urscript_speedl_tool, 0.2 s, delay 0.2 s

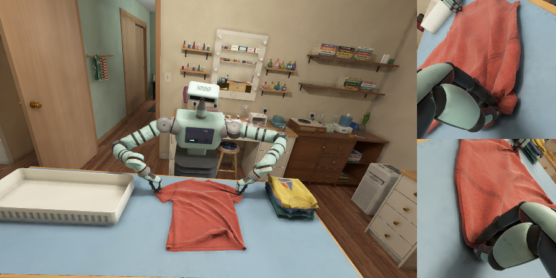R -211 694 812, 0 100 0, 100 0 -5, 0, tips 13 38 102, 17 49 105, 4 46 104. L 264 693 854, 0 100 0, 97 0 23, 0, tips 13 -36 102, 16 -48 105, 3 -46 104. Base. Camera 1514, 5 41 91, 99 -11 0

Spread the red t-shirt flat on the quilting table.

speedl(in_tool([0.001, -0.014, -0.003, 0.00, 0.00, 0.00]), a=5) # right
rq_move(212) # right
set_thumb([-0.007, -0.070, 0.017]) # right
set_index([0.001, 0.045, 0.012]) # right
set_middle([0.000, 0.031, 0.010]) # right
speedl(in_tool([0.005, 0.013, -0.002, 0.00, 0.00, 0.00]), a=5) # left
rq_move(214) # left
set_thumb([-0.006, 0.067, 0.016]) # left
set_index([0.001, -0.047, 0.010]) # left
set_middle([0.000, -0.030, 0.006]) # left
set_base([0.000, 0.000, 0.00])
